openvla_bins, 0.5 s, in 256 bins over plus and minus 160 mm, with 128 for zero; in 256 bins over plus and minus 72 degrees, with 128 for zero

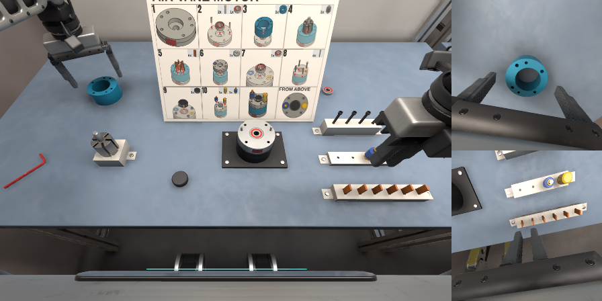R 276 14 349, 1 54 84, 100 -1 -1, 17. L -367 -208 571, 0 54 84, -92 33 -21, 110. Base. Head 0 57. Camera 437, 0 -54 -84

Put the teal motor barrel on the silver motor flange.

128 128 128 128 128 128 39 128 131 132 128 128 128 255 128 128 128 128 128
